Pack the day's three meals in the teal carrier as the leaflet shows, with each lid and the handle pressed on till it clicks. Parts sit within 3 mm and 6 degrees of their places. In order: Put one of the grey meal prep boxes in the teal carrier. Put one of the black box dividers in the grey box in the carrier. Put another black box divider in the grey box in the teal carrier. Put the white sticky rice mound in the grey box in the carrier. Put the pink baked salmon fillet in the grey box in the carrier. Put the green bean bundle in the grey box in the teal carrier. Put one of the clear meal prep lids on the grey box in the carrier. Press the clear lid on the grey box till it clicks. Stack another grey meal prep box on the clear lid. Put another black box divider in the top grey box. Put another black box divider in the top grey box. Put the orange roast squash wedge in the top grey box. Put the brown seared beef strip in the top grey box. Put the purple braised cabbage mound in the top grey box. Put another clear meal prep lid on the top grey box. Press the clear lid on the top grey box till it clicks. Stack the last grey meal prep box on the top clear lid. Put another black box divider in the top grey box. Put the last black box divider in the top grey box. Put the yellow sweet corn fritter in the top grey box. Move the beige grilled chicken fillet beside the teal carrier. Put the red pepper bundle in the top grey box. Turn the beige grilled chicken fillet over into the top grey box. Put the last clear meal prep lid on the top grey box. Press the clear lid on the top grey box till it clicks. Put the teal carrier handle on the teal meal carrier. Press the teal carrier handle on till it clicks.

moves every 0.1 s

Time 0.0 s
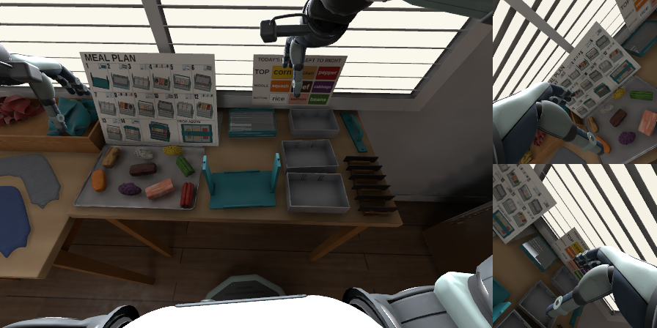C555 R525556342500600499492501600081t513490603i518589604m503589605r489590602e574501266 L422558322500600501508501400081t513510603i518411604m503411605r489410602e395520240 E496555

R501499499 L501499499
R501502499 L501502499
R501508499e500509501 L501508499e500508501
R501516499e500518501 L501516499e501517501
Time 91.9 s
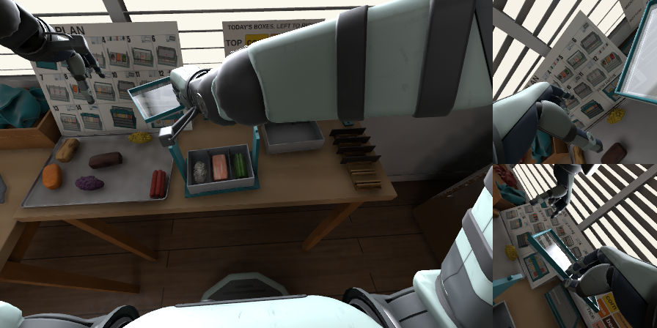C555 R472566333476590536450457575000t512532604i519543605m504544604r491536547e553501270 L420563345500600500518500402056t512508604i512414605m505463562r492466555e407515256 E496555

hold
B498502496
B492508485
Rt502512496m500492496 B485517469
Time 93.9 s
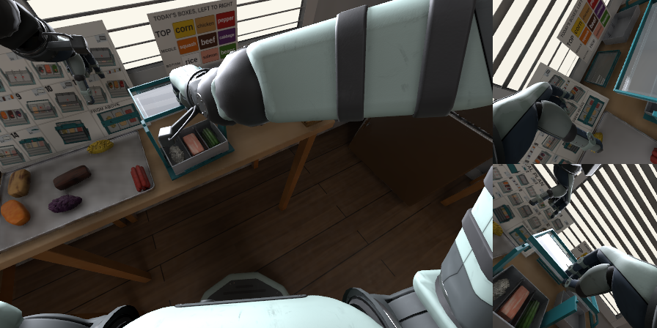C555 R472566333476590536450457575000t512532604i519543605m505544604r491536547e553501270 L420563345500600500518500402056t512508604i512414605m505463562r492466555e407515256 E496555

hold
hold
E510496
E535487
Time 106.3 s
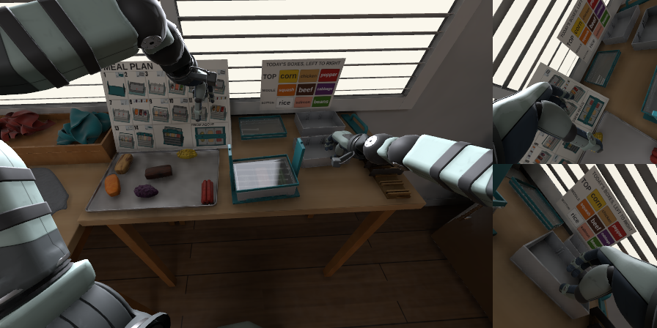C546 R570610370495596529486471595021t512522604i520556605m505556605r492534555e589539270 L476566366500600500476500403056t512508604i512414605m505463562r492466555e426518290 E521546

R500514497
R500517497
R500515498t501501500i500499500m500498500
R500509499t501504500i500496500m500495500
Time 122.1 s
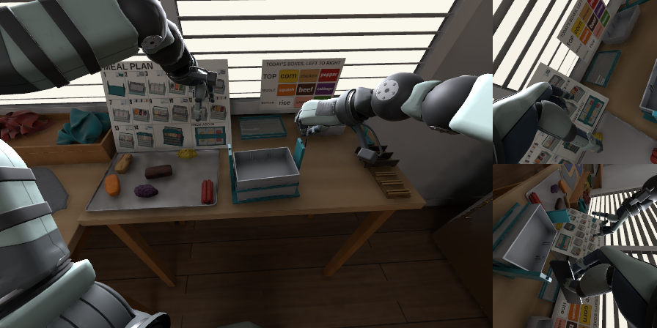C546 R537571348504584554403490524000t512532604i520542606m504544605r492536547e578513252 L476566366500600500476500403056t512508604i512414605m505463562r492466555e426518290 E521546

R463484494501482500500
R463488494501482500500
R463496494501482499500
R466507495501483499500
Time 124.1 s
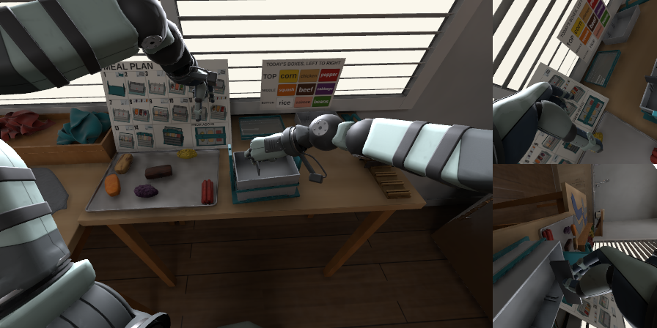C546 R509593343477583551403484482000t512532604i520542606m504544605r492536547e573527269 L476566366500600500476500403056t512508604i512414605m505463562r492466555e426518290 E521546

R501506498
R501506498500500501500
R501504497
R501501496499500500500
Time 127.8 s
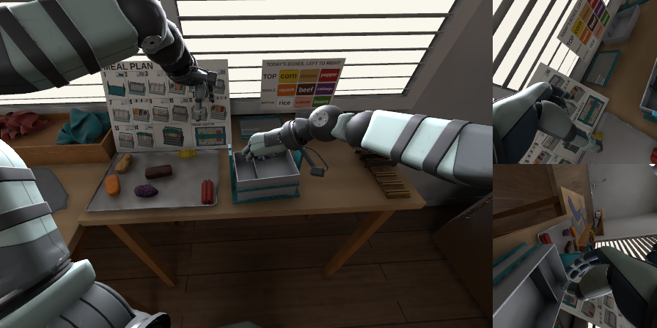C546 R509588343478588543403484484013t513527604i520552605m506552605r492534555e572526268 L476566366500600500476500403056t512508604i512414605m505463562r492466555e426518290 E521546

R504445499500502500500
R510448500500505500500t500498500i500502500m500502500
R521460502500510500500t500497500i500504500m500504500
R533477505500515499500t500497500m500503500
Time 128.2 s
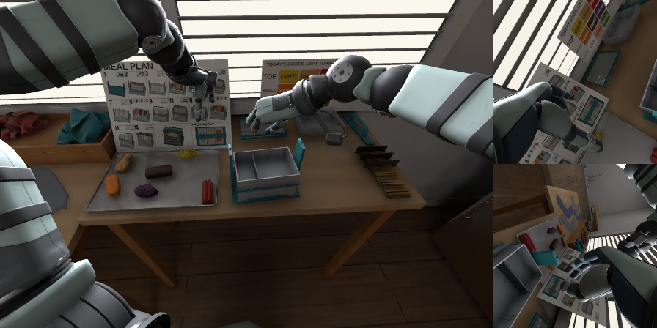C546 R514568344482588544402484491016t512525604i520553605m506554605r492534555e574519262 L476566366500600500476500403056t512508604i512414605m505463562r492466555e427518290 E521546

R540496507500518499500i500502500
R541509508500519500500e514496490
R541516508500519499500
R541518508499519499500
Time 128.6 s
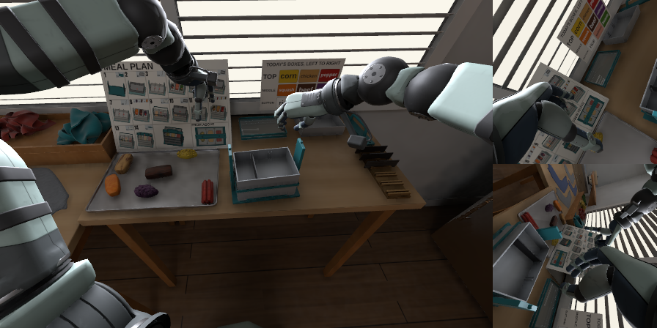C546 R531570348495588547403485518019t512524604i520555605m506555605r492534555e578516256 L476566366500600500476500403056t512508604i512414605m505463562r492466555e426518290 E521546

R540518507500519499500
R541518507500519499500
R541518508500519499500
R541518508500519499500
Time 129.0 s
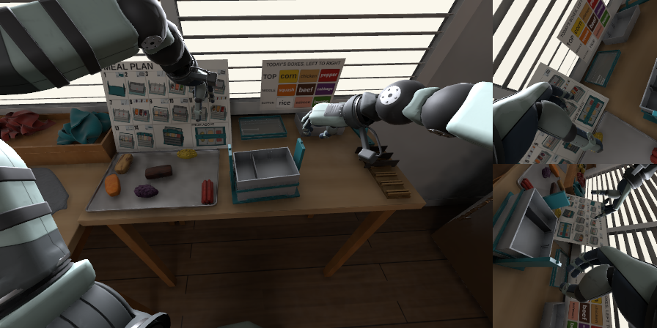C546 R549578352510589546412486545019t512524604i520555605m506555605r492534555e581516254 L476566366500600500476500403056t512508604i512414605m505463562r492466555e426518291 E521546

R541519508500519499500
R541518508500519499500
R540518508500519499500
R541518509500519499500
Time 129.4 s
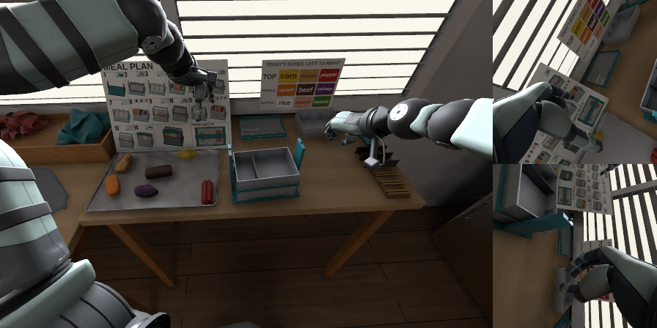C546 R567586357523589540428488568019t512524604i520555605m506555605r492534555e583518256 L476566366500600500476500403056t512508604i512414605m505463562r492466555e426518290 E521546

R540518509500518499500
R540518509500519499500
R541518508500519499500
R541518508500519499500
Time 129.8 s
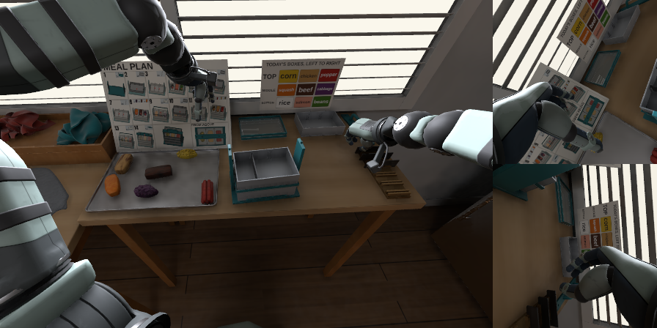C546 R584595361534588532449489586019t512524604i520555605m506555605r492534555e583522260 L476566366500600500476500403056t512508604i512414605m505463562r492466555e426518290 E521546

R541517509500519499500
R540517509500519499500
R540518509500519499500e503524518
R538518508500518499500
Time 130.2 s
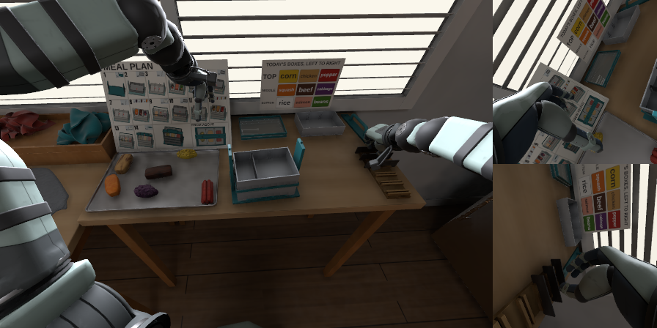C546 R602603365543588520475490596019t512524604i520555605m506555605r492534555e584530267 L476566366500600500476500403056t512508604i512414605m505463562r492466555e426518290 E521546

R528518505500513500500
R516516502500507500500
R507509500500503499500
hold
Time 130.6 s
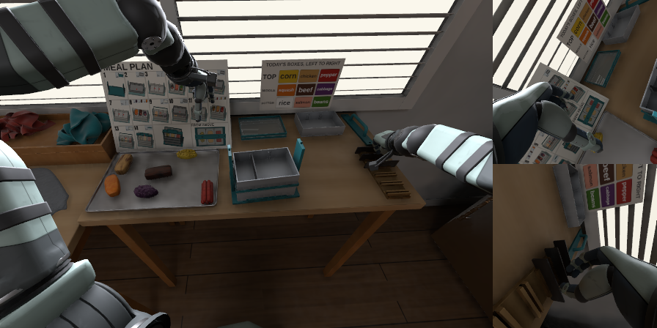C546 R610609367546588514488491599019t512524604i520555605m506555605r492534555e584537271 L476567366500600500476500403056t512508604i512414605m505463562r492466555e426518290 E521546

hold
hold
R500500499
R499505499
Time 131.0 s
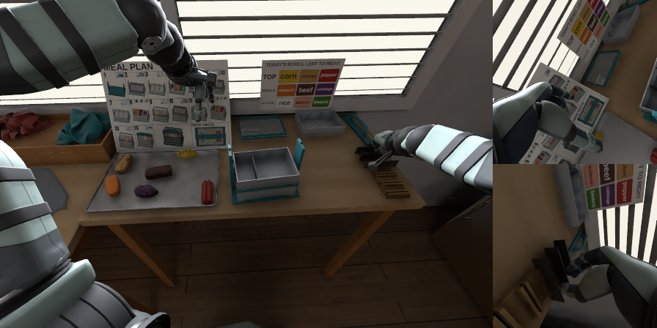C546 R610610367546588514488491599019t512524604i520555605m506555605r492534555e584537272 L476567366500600500476500403056t512508604i512414605m505463562r492466555e426518290 E521546

R499513498
R499518497
R499518498
R500513499t500503500i500496500m500497500
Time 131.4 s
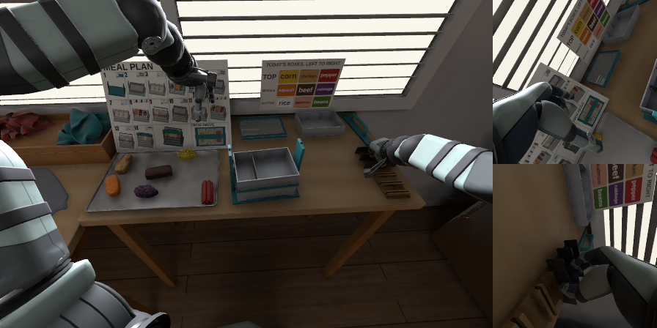C546 R610617367546588514488491599019t512524604i520555605m506555605r492534555e584540273 L476567366500600500476500403056t512508604i512414605m505463562r492466555e426518290 E521546

R500507499t500504500i500495500m500495500
R500502499t500504500i500494500m500495500
Rt500504500i500494500m500495500
Rt500504500i500494500m500495500
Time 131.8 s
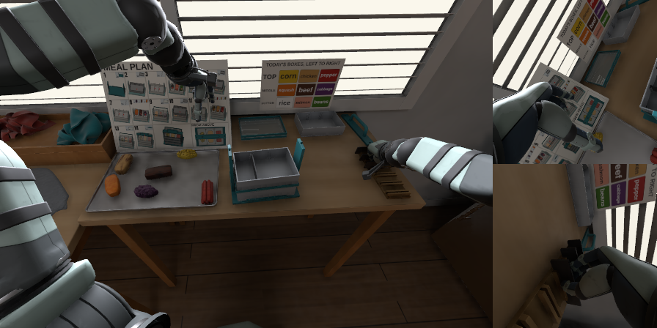C546 R610618367546588514488491599008t513528604i520548606m506549605r492534555e584542274 L476567366500600500476500403056t512508604i512414605m505463562r492466555e426518290 E521546

Ri500494500m500495500
Rt500504500i500494500m500495500
Rt500504500m500495500
Rt500500499i499498499m500499500
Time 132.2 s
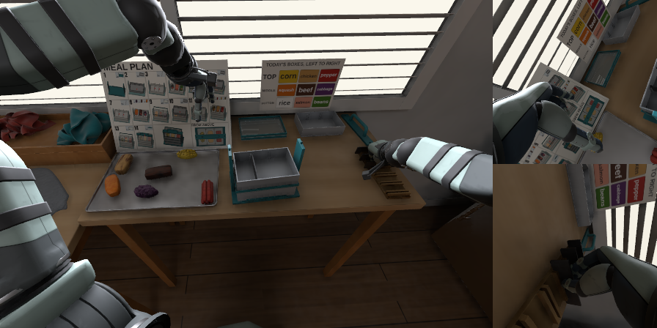C546 R610618367546588514488491599000t513531605i521543606m506544606r492534555e584542274 L476567366500600500476500403056t512508604i512414605m505463562r492466555e426518290 E521546

Rt501505498i499497498m499498498r500500499
Rt501510496i498495498m499497497r500500498
Rt501512496i498494498m499496497r500500497
hold
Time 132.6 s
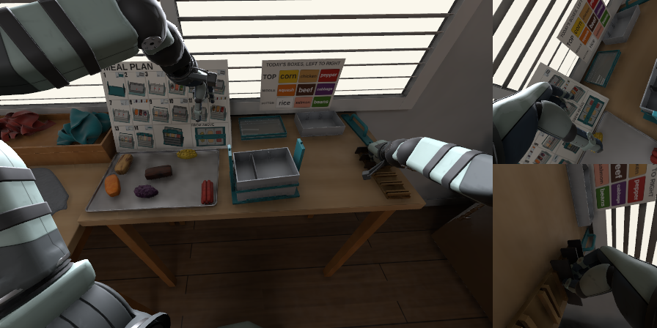C546 R610618367546588514488491599000t512532604i520543606m505544604r492534553e584542274 L476567366500600500476500403056t512508604i512414605m505463562r492466555e426518290 E521546

R500494498r500500498
R500485498r500500498
R497475497500498500500r500500498
R491467496501495500500r500500498
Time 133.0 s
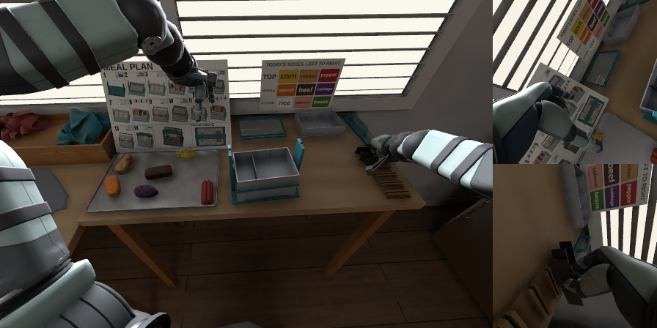C546 R609611366546588515486491599000t512532604i519543606m505544604r492534551e584538272 L476567366500600500476500403056t512508604i512414605m505463562r492466555e426518290 E521546

R482468493501490500500
R473475491500485500500r500500498
R467481490500482499500
R466483491501481499500
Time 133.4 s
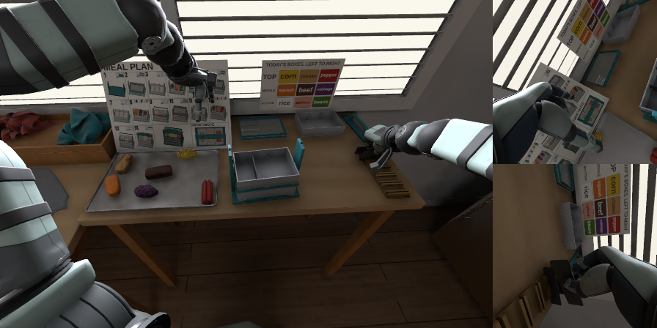C546 R597601363542587526464490593000t512532604i519543606m505544604r492534549e584528265 L476567366500600500476500403056t512508604i512414605m505463562r492466555e426518290 E521546

R466483490501480499500r500501499
R466484490501480500500
R466483490501481500500
R467483490501481499500
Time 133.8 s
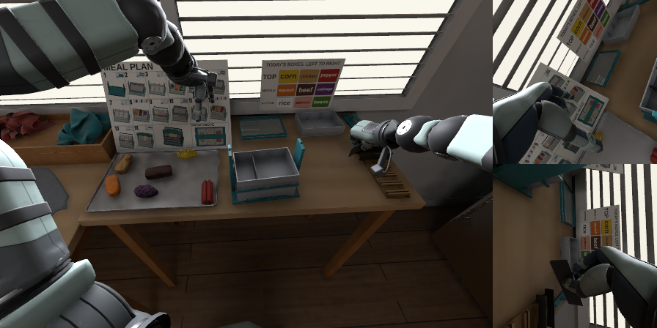C546 R582594360533586538439489578000t512532604i519543606m505544604r492535548e584522260 L476567366500600500476500403056t512508604i512414605m505463562r492466555e426518290 E521546

R466483490501481499500i499494497r500501499e503495492
R466483490500481500500
R467483491500481500500
R467483491501480500500
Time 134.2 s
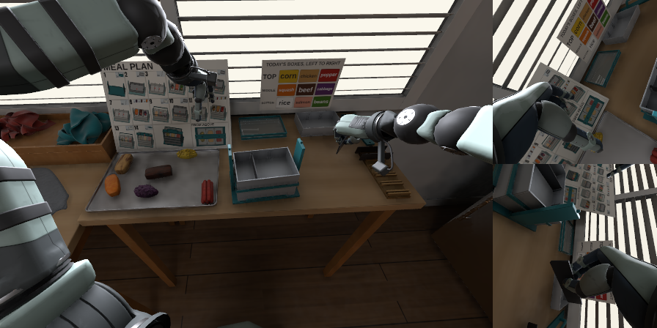C546 R567586357522586547419489558000t512532604i520543605m505544604r492536547e585519256 L476566366500600500476500403056t512508604i512414605m505463562r492466555e426518290 E521546

R466483490501480499500
R466483490501481499500
R466483491501481499500
R467483491500481500500
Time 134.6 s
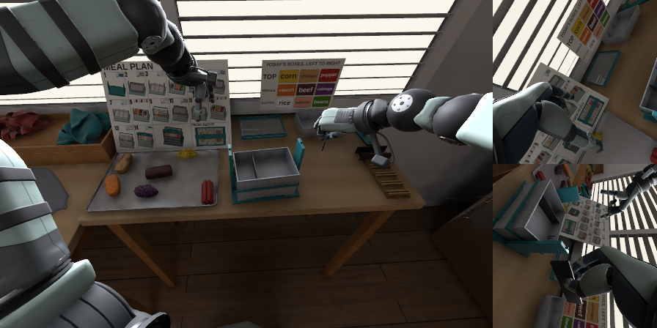C546 R552579353509584553406490532000t512532604i520543605m505544604r492536547e583517255 L476566366500600500476500403056t512508604i512414605m505463562r492466555e426518290 E521546

R467483491500481500500
R467484491501481500500
R467485491501481499500
R467487491501481499500
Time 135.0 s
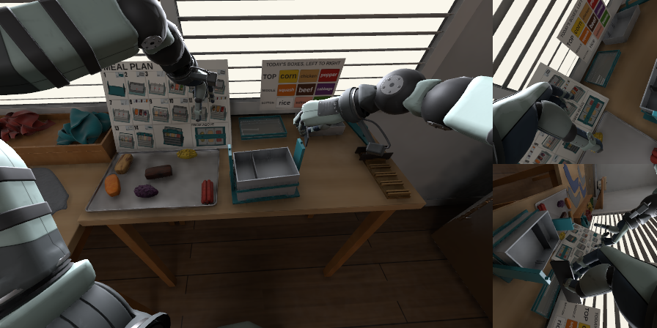C546 R537572349494584554401491504000t512532604i520543605m505544605r492536547e581518257 L476566366500600500476500403056t512508604i512414605m505463562r492466555e426518290 E521546

R468496492501481500500
R470511492501482500500
R477526494500486500500
R485537496500491500500
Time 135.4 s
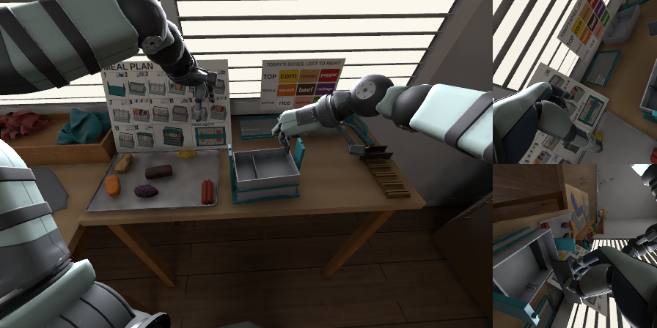C546 R525579347482584552402491481000t512532604i520543605m505544605r492536547e578522263 L476566366500600500476500403056t512508604i512414605m505463562r492466555e426518290 E521546

R492539497500495500500
R497533497
R500521498
R501509498
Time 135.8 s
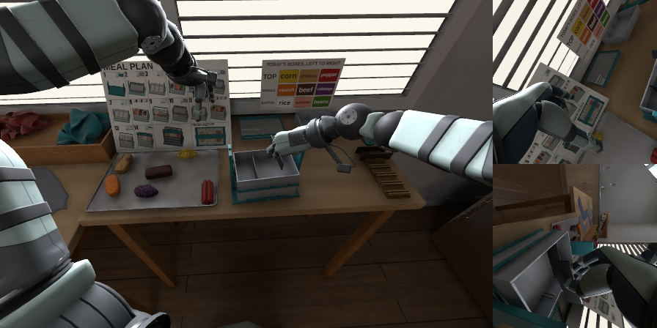C546 R523591346480584551403491478000t512532604i520543605m505544605r492536547e577527267 L476566366500600500476500403056t512508604i512414605m505463562r492466555e426518290 E521546

R501501498501500500500
hold
hold
R499502498500502501500
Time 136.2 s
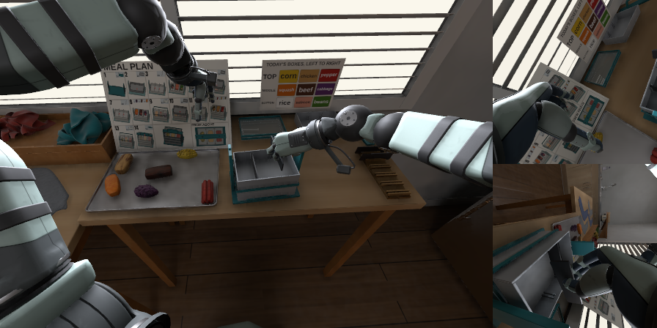C546 R523591346481583552403491478000t512532604i520543605m505544605r492536547e577527267 L476566366500600500476500403056t512508604i512414605m505463562r492466555e426518290 E521546

R498504498500504502500
R498505498500504502500
R499506497500503502500
R500507498
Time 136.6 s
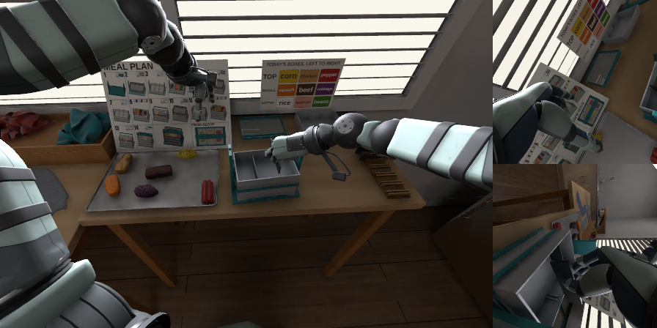C546 R523594346481583553402488483000t512532604i520543605m505544605r492536547e577527267 L476566366500600500476500403056t512508604i512414605m505463562r492466555e426518290 E521546

R501507498t500511496i498494498m500497499
R501505497
R501502495
R501500497496501499500
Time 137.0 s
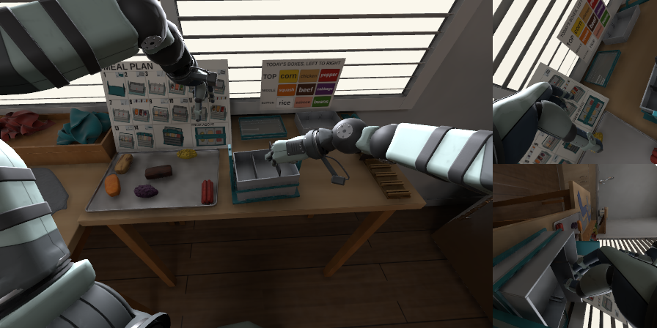C546 R523596345481583552402488484000t511532604i520542605m505545605r492536547e578527267 L476566366500600500476500403056t512508604i512414605m505463562r492466555e426518290 E521546

R500501500492501499500
R500504501493500499500
R500505501m500495498
R500503499
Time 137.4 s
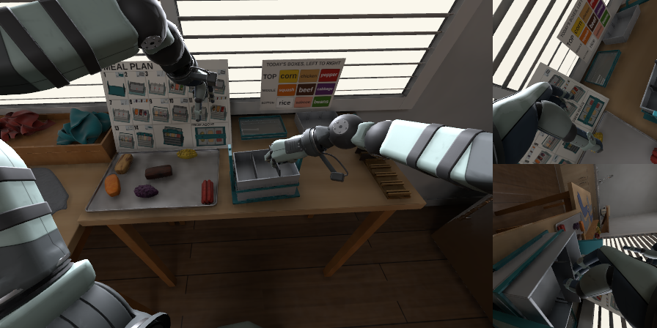C546 R523598345482587545402488485000t511532604i520542605m505545605r492536547e577529269 L476566366500600500476500403056t512508604i512414605m505463562r492466555e426518290 E521546

hold
hold
hold
R501492499
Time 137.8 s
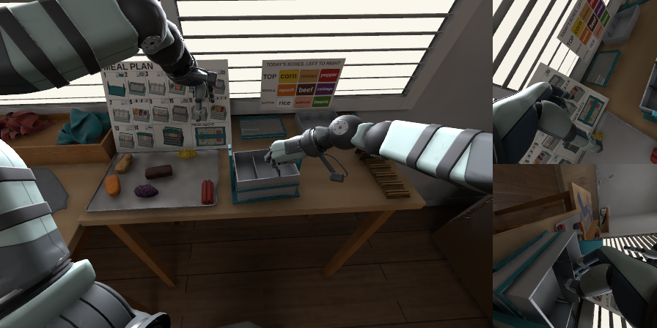C546 R523598345482587545402488485000t511532604i520542605m505545606r492536547e577529269 L476566366500600500476500403056t512508604i512414605m505463562r492466555e426518290 E521546

R501484499
R501482499502500501500t502510497m500495497
R500486498503500502500
R500492498503500503500
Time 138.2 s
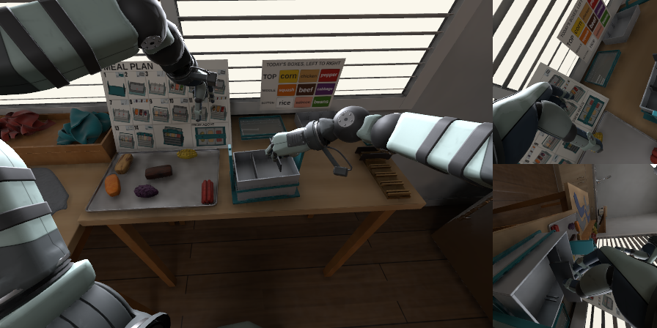C546 R522592346481586548402487485000t512532604i520542605m506545605r492536547e577527267 L476566366500600500476500403056t512508604i512414605m505463562r492466555e426518290 E521546

R501497498504501503500e509502498
R502500498505501503500
R501500498505501504500
R501500498505501504500
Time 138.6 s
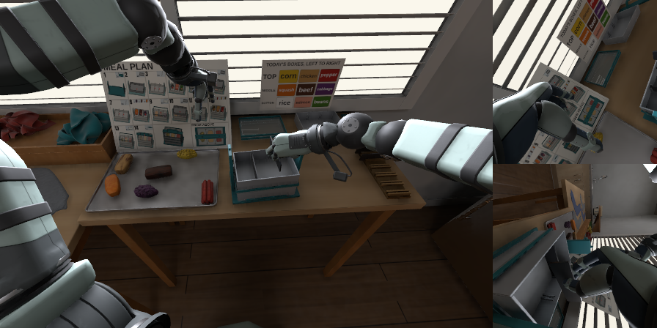C546 R523592346477581553403482485000t512532604i520542605m506545605r492536547e580527266 L476566366500600500476500403056t512508604i512414605m505463562r492466555e426518290 E521546

R501500498505500503500
R501500498504500503500
R501500499504501503500
hold
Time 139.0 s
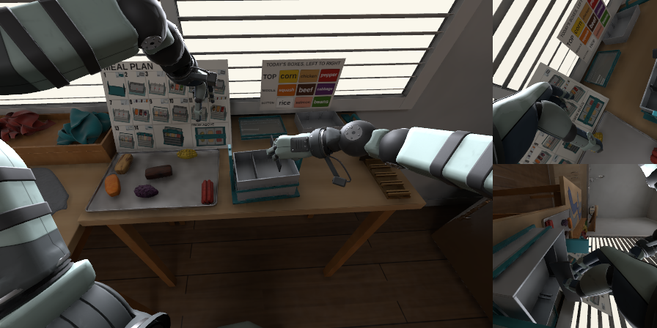C546 R523592346474577558403479485000t512532604i520542605m506545605r492536547e583528266 L476566366500600500476500403056t512508604i512414605m505463562r492466555e426518290 E521546

hold
Rt503510496i499495498
hold
hold
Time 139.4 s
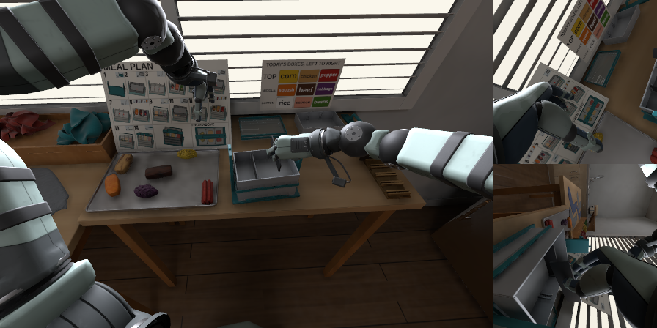C546 R523592346474577558403479485000t512532604i520542605m506545605r492536547e583528266 L476566366500600500476500403056t512508604i512414605m505463562r492466555e426518290 E521546

R500500499498500500500
R500502499496500501500
R500504498495501501500
R500505498496501500500
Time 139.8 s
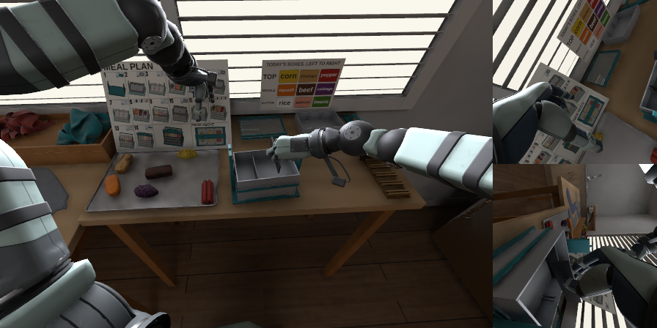C546 R523593346474580554403478487000t512532604i520542605m506545605r492536547e583529266 L476566366500600500476500403056t512508604i512414605m505463562r492466555e426518290 E521546

R500507499498500500500
R501508499
R501505497
R501501495499500500500
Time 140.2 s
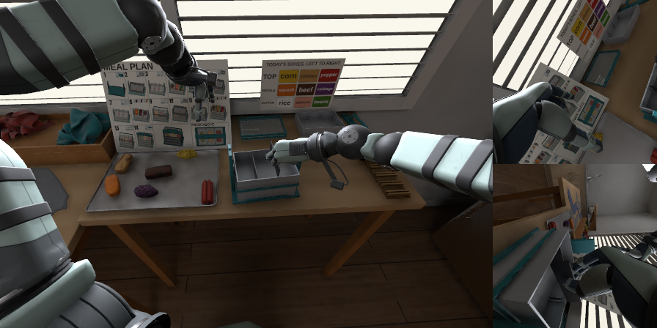C546 R522596345474581553403478487000t512532604i520542605m506545605r492536547e582530267 L476566366500600500476500403056t512508604i512414605m505463562r492466555e426518290 E521546

R501500497495500499500
R501501500492500499500
R500504501494500499500
R500505500
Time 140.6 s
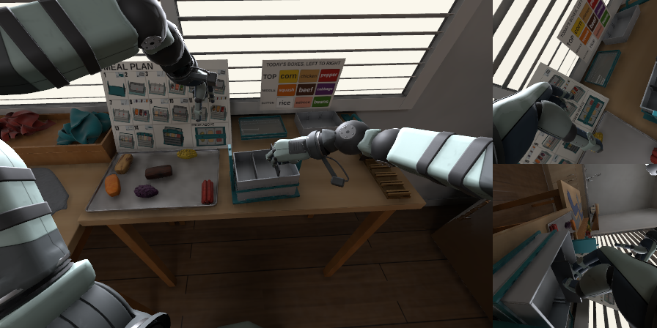C546 R523597345475585546403478489000t513532604i520542605m506544605r492536547e582531269 L476566366500600500476500403056t512508604i512414605m505463562r492466555e426518290 E521546

R500503499
hold
hold
R501507499501500500500
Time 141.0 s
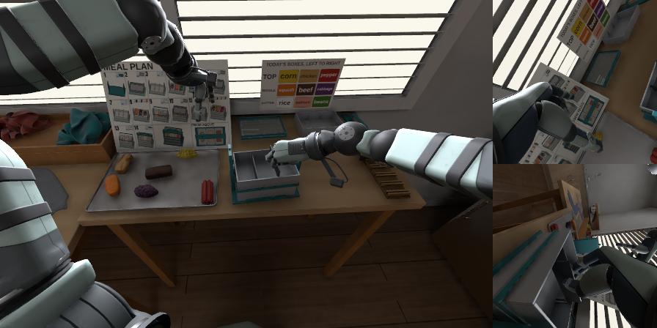C546 R523598345475585546403478489000t512532604i520542605m506545605r492536547e581532269 L476566366500600500476500403056t512508604i512414605m505463562r492466555e426518290 E521546

R501514499
R501516499502500499500
R501514498502500499500
R501508498
